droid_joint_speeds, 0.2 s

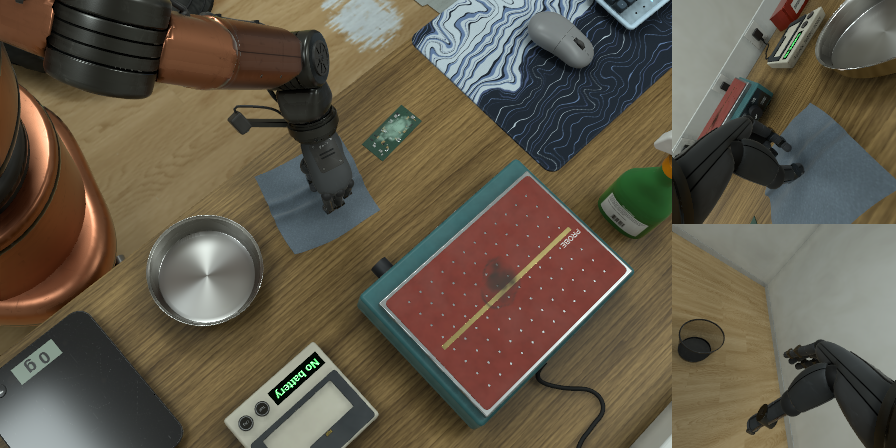R joints -28 40 -3 102 -73 30 83, 537 16 993, 0 0 -100, 100 0 0, 81, tips 13 -10 103, 18 89 104, 3 90 105, -11 90 102. L joints 54 54 -52 98 112 59 -135, 136 657 770, -1 0 -100, -84 -54 1, 11, tips 13 -22 104, 13 -56 105, 6 -37 62, -8 -34 56. Torso joints 113. Camera 558 632 1775, -35 4 -93, -4 100 6

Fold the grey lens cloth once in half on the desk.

[0.00, 0.01, -0.01, 0.00, -0.01, -0.01, 0.02, 0.00, 0.000, 0.000, 0.000, 0.000, 0.000, 0.000, 0.000, 0.000, 0.000, 0.000, 0.000, 0.000, -0.04, 0.11, -0.08, -0.03, 0.09, 0.07, 0.02, 0.85, 0.000, 0.000, 0.000, 0.000, 0.000, 0.000, 0.000, 0.000, 0.000, 0.000, 0.000, 0.000, 0.005]
